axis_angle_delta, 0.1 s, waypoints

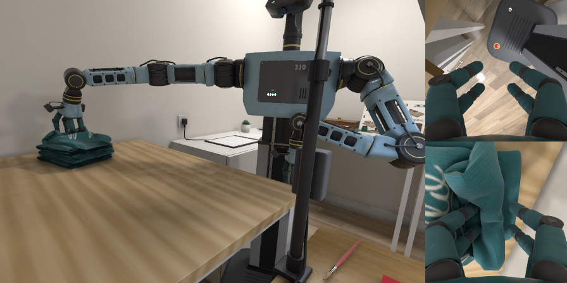R 322 -792 934, -3 -32 -95, -10 -94 32, 41, tips 19 -32 130, 19 26 131, -19 25 131, -19 -31 130. L 167 54 807, 0 0 -100, -94 -34 0, 35, tips 19 26 131, 19 -26 131, -19 -25 131, -19 25 131. Base. Camera 987 20 1114, -93 -31 -21, -32 95 4

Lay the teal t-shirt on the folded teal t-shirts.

right position: 0.1 -0.2 0.2; rotation: -0.76 0.00 0.66 0.5; gripper: 1.4; thumb: 0.0 1.6 -0.3; index: 0.0 -2.1 -0.7; middle: 0.0 -2.1 -0.7; ring: 0.0 2.3 -0.5
left position: 0.0 0.0 0.1; rotation: -0.30 0.30 0.91 0.3; gripper: 3.5; thumb: 0.0 0.0 0.0; index: 0.0 0.0 0.0; middle: 0.0 0.0 0.0; ring: 0.0 0.0 0.0
base: 0.0 0.0 0.0
